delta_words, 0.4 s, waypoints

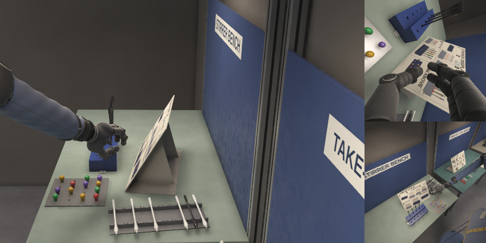R -216 682 1603, 36 52 77, 42 -83 36, 9, tips 0 -17 177, 15 15 178, -15 15 178. Base. Camera 866, 1 34 94, 100 -3 0

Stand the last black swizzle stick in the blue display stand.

R right 70 near 70 tipnear 23 ccw 20 tipright 17 close 1t500501500i500500500m500500500 B500500500
